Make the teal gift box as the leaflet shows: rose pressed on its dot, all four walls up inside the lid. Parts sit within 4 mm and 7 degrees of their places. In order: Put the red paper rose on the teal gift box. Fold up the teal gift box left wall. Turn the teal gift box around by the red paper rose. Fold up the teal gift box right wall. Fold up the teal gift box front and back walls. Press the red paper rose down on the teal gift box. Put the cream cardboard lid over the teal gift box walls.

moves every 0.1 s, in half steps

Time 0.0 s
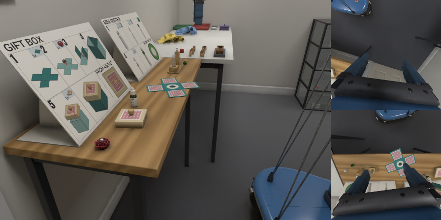C527 R533527500500600500494500400094e609492493 L549526295500600500494500400094e606487347

hold
R500504500 L500504500
R500518500e500518500 L500518500e500518500
R500534500e500536500 L502534501e500536500
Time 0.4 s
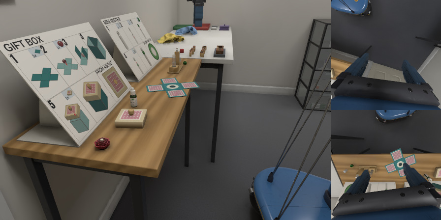C527 R533529500500600500494500400094e609494493 L549527295500600500494500400094e606488347

R500546500e502544501 L500546500e502544501
R500548500e503542499 L498548499e502542501
R500546500e503542499 L500546500e502542501
R500542500e500542500 L502542501e500542500
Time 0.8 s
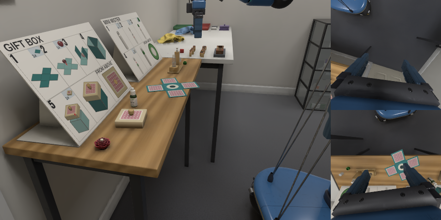C527 R533541500500600500494500400094e609503493 L549539295500600500494500400094e607497347

R502540501e500542500 L500538500e500542500
R502534501e500540500 L500534500e498540499
R500524500e497536501 L500524500e498536499
hold
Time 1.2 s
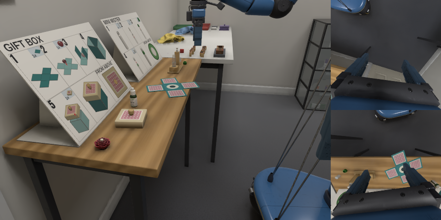C527 R533548500500600500494500400094e609512493 L549546295500600500494500400094e606506347

hold
hold
hold
hold
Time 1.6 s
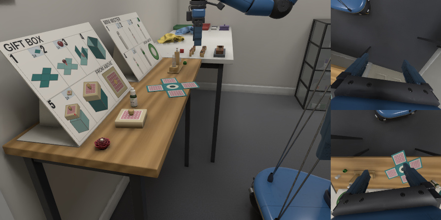C527 R533547500500600500494500400094e609512493 L549546295500600500494500400094e606507347

hold
B503500498
B508500496
B514500493
B518500491
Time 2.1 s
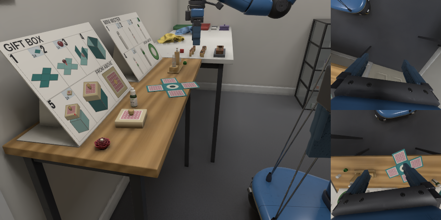C527 R532547501500600500493500400094e606512494 L547545296500600500493500400094e602507348

B523500488
R497502501 B526500487
B529499485
B531499484
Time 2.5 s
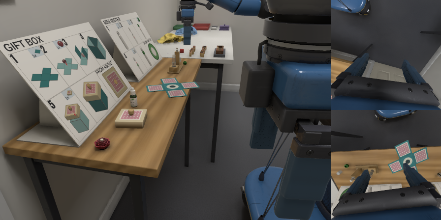C527 R522547508500600500489500401094e598512497 L528546302500600500489500401094e588507352

B533499483
B534500482
B534500482
B534500483
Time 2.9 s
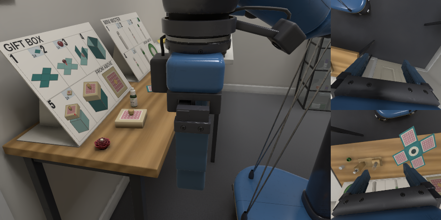C527 R511548517500600500484500401094e586512502 L506546311500600500484500401094e568507357

B532499484
B530499485
B527499486
B523500487
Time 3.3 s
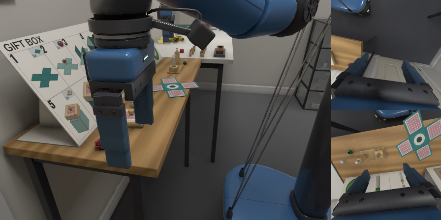C527 R502548526500600500479500402094e576512507 L487546320500600500479500402094e552507363

B519500490
B515500493
B510500495
hold
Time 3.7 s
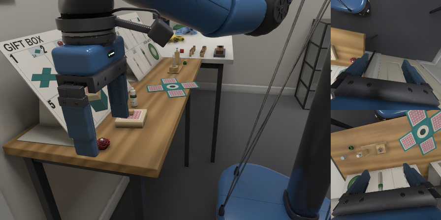C527 R497548530500600500477500403094e571512510 L477546325500600500477500403094e543507366

hold
hold
hold
hold
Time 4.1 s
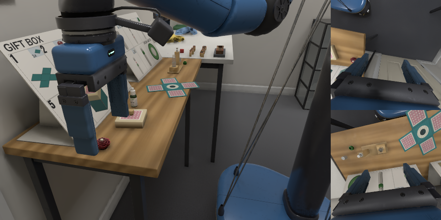C527 R498547530500600500477500403094e571512510 L478546325500600500477500403094e543507367

hold
hold
hold
hold
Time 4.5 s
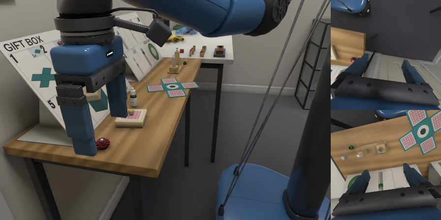C527 R497548530500600500477500403094e571512510 L477546325500600500477500403094e543507367

R509502496496504502500 L499502509500502500500
R515504490493506505500 L495504516500504500500
R518508490491508507500 L494506522500506500500
R518508490489510507500 L495506525500506500497
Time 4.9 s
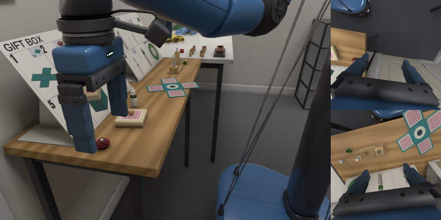C527 R500548528497600496473495404094e575514509 L477547328500600500474500403094e543507368

R520508489490510506500 L494506526500506500500
R523506488490510506500 L491506527500506500496
R524506486488510505500 L491508527500508500506
R524508486488510505500 L493510528500508500500
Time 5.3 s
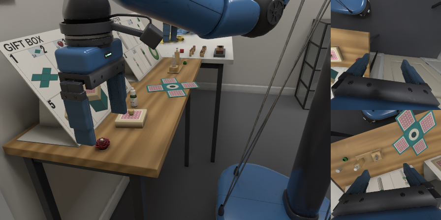C527 R505550526492599488466486407094e582517509 L475548334500600500469500405090e543508371

R524508486486510504500 L492510530500508500500
R522506485485512505500 L490508529500508500497
R525508485486512504500 L490508529500508500507
R526508483485512503500 L491508532500508500505
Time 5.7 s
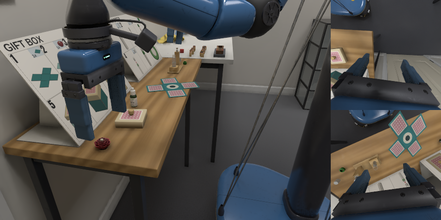C527 R509552523487597480459476412094e589519508 L473550339500600500464500407090e543509374

R525508482485512503500 L491510532502508501500
R524506484483512502500 L491510532502510501500
R522506483483514502500 L491510532500510500500
R522506483483514502500 L490512533500510500497
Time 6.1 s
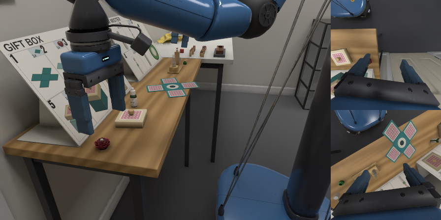C527 R515553519483593468451464421094e595520506 L471553347500600500457500410085e543510377

R522504483481514501500 L489512531500510500500
R522502483481514501500 L490512529500510500500
R521502484481514501500 L490512529500510500500
R518502485479514500500 L492510530499510502497
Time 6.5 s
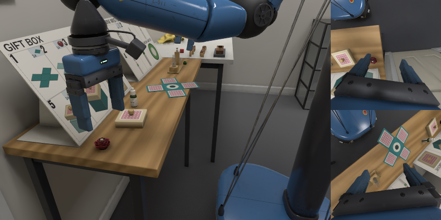C527 R520554515479588457443453432094e601521504 L468556354501600500450500413082e543510379

R515502486479516500500 L493508528499510502507
R513500487479516500500 L491508527500510500500
R514500488478516498500 L491510527500510500500
R514502488477516496500 L493510524502512501496
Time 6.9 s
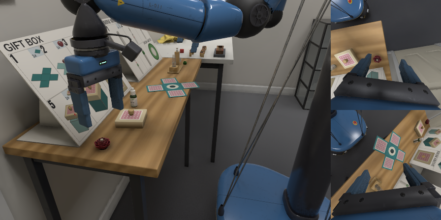C527 R523554512473580446435444448094e606522502 L466558360500600499444499417079e542510382

R515504486477516496500 L493512524502512501500
R515506486475516495500 L492514521500510500494
R514506485475518495500 L493512519500510500504
R514506485475518495500 L492510518500510500500
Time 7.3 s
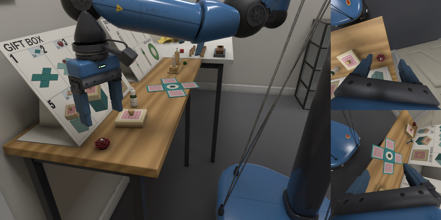C527 R526555510470572437428440465094e609522500 L465560364500600500437500422073e542510383

R515508486474516494500 L493510517500510500500
R514508488472518493500 L494510515500510500497
R513508489472518493500 L494512515500510500507
R512508491472518493500 L495512513500510500500
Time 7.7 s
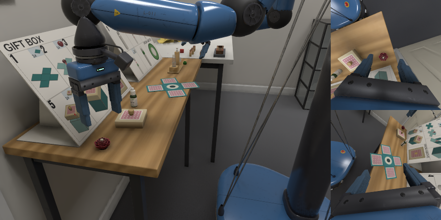C527 R529557506463558427421439491094e613522498 L463563368500600500431500428070e541510385

R512510491470518492500 L494510510500508500500
R512512491471518490500 L495510509500506500500
R511510493471520490500 L497510510500506500500
R510510494470520492500 L497510510500506500497
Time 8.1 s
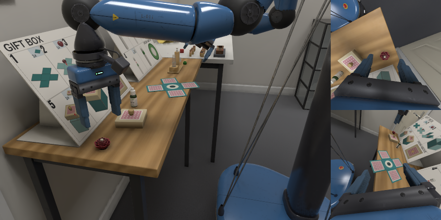C527 R532560505456544422418446516094e615522496 L462566370500600500427500432070e540509385

R510510494470518492500 L495510509500506500507
R509510496471518490500 L495510509500506500500
R508510498471518490500 L495508509
R509510501468520491500 L496508507502504501500
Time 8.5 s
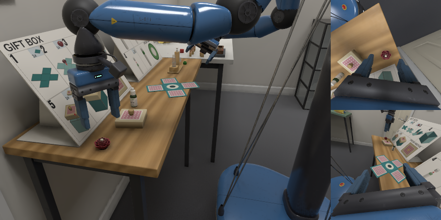C527 R534562504447529420418458539094e616522494 L461568372500600500424500435067e539509386

R509510501468520491500 L497508505502506501500
R506510501470518492500 L498508503500506500500
R506510501472518493500 L498508503
R507512504473518491500 L498508503499504502500
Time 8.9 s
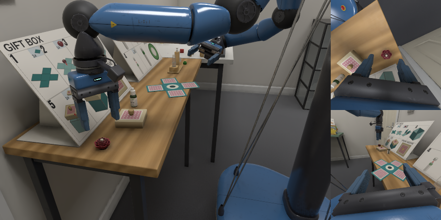C527 R535564504438516423422473556094e617522492 L460570373500600500422500437067e539509386

R507512504473518491500 L499506502499504502503
R506510506472516493500 L501504503500504500497
R507512509472516493500 L501504503
R506512510476516493500 L499504502500502500500
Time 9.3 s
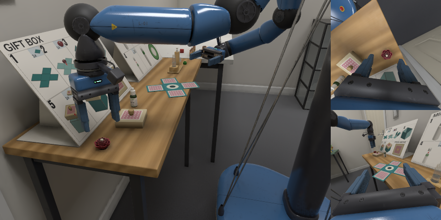C527 R537567506428503430430494572094e617522491 L460571374500600500420500440067e539509387

R504506505486510496500
R502502501
hold
hold
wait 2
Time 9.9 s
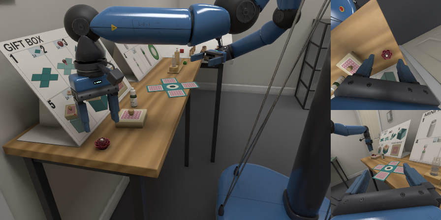C527 R537568506425500434434500575094e617522491 L460571374500600500420500440064e539509387

L500506500500504500503
L498512499500506500500
L498516499500508500500
L497518498500510500496
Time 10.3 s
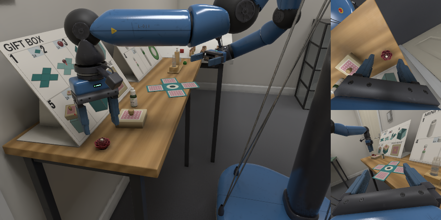C527 R537568506425500434434500575094e617522491 L459574374500600500418500443064e538508386

L496520500500510500500
L497520501500510500495
L497522501500512500500
L497522501500512500500
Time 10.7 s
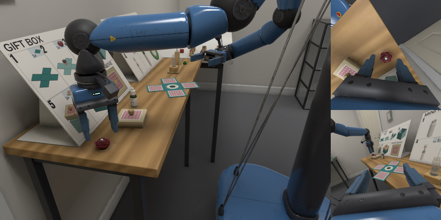C527 R537568506425500434434500575094e617522491 L459579374500600500413500451059e537507386

L500520500500510500500
L500520500
L500520500500502500500
L500518500499502502497
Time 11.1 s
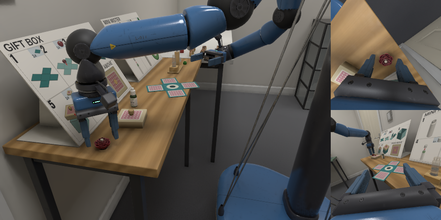C527 R537568506425500434434500575094e617522491 L458583374500600500411500455059e535506386

L500516500500500500507
L498514499500500500500
L498512499
L500510500
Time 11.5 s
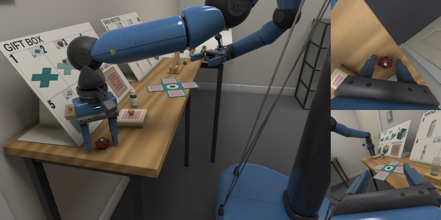C527 R537568506425500434434500575094e617522491 L458586374500600500411500455056e534505386

L500506500
hold
hold
L500498500
hold
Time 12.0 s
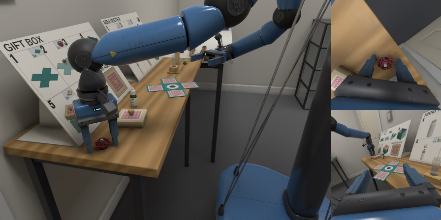C527 R537568506425500434434500575094e617522491 L458587374500600500411500455056e534505386

hold
L500500500500500500494
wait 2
L500498500500500500494
hold
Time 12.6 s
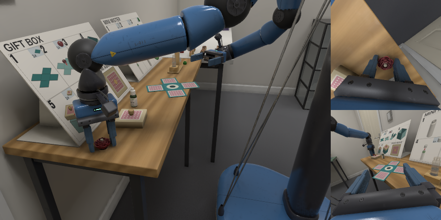C527 R537568506425500434434500575094e617522491 L458587374500600500411500455045e534505386

L500500500500500500494
hold
L500500500500500500494
hold
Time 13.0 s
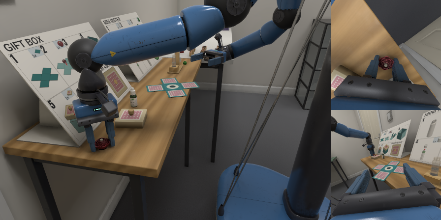C527 R537568506425500434434499575094e617522491 L458587374500600500411500455038e534505386

L500500500500500500494
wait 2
L500490500
L503482499
L503478499
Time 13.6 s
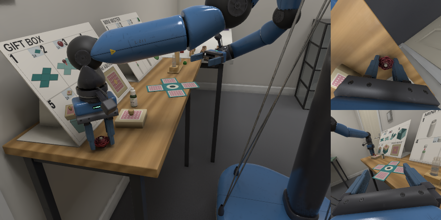C527 R537568506425500434434500575094e617522491 L458586374500600500411500455038e535506386

L503478502
L505476503
L505474503
L503474502
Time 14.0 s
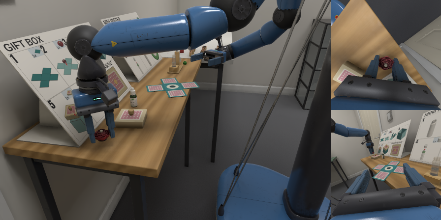C527 R537568506425500434434500575094e617522491 L459580374500600500411500455038e537507386

L504476505500502500500
L508478510
L512478514500504500500
L522476522
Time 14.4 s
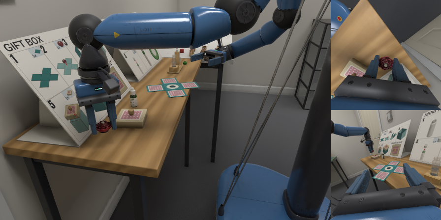C527 R537568506425500434434500575094e617522491 L460576376500600500410499456038e540509387

L528476531501504498500
L535476539500506500500
L541476549500506500500
L546482555501504498500
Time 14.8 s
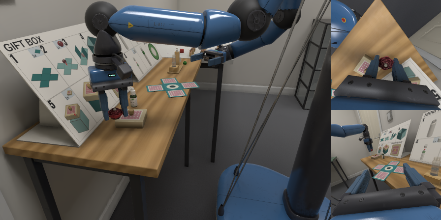C527 R537568506425500434434500575094e617522491 L468570385499600499408499460038e548514391

L546486560501504498500
L544492563500506500500
L543496565500506500500
L546498571501506498500
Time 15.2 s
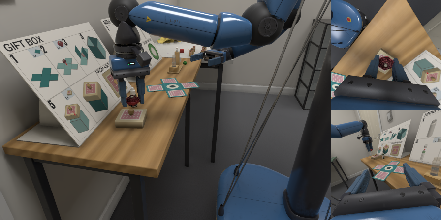C527 R537568506425500434434500575094e617522491 L477568397499600499407499463038e558518395

L549498578501506498500
L550500585501506498500
L551502590502506501500
L548502596502506501500
